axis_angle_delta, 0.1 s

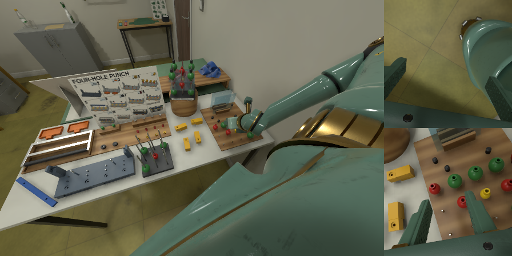R 325 -463 937, 59 -32 -74, -49 -87 -1, 46. L 97 335 749, 0 0 -100, 0 -100 0, 110. Base. Head -38 51. Camera 109 -47 1419, 49 -39 -78, -62 -79 0

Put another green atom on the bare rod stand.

right position: -3.5 -3.4 -0.9; rotation: -0.01 0.07 -1.00 9.5
left position: 0.0 0.0 0.0
base: 0.0 0.0 0.0
head: 0.1 0.0
